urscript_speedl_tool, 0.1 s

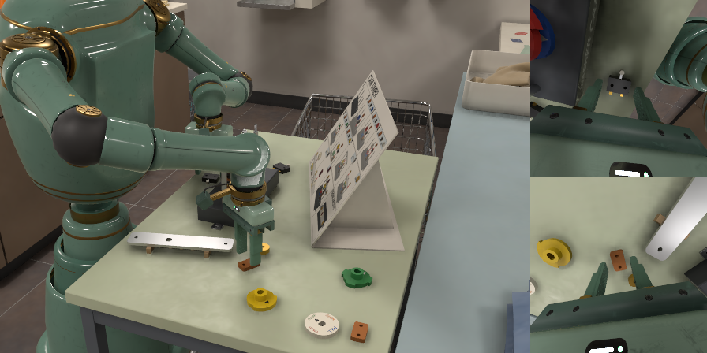R -30 630 942, 0 100 0, -55 0 83, 40. L -137 634 1321, 0 100 0, -97 0 25, 56. Base. Camera 662, 0 44 90, 100 0 0

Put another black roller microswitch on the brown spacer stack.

speedl(in_tool([0.000, 0.000, 0.000, 0.00, 0.00, 0.00]), a=5) # right
rq_move(163) # right
speedl(in_tool([-0.002, 0.000, 0.023, 0.00, 0.00, 0.00]), a=5) # left
rq_move(126) # left
set_base([0.000, 0.000, 0.00])
